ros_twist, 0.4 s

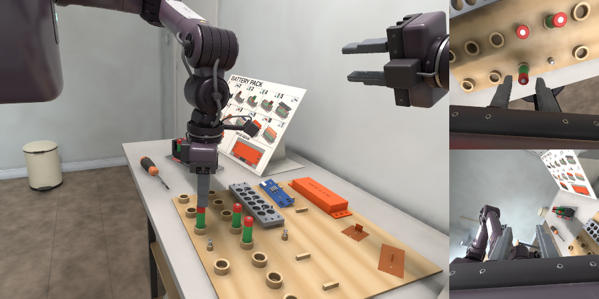R 544 -200 368, 0 100 -8, 43 -8 -90, 36. L 364 -38 94, 0 0 -100, -50 -87 0, 36. Base. Camera 119 -520 389, 49 81 -34, 86 -50 5

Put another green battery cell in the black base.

right_twist: {linear: {x: 0.000, y: 0.000, z: 0.000}, angular: {x: 0.00, y: 0.00, z: 0.00}}
right_gripper: {position: 0.036}
left_twist: {linear: {x: 0.002, y: 0.000, z: -0.055}, angular: {x: 0.00, y: 0.00, z: 0.00}}
left_gripper: {position: 0.036}
cmd_vel: {linear: {x: 0.000, y: 0.000}, angular: {z: 0.000}}
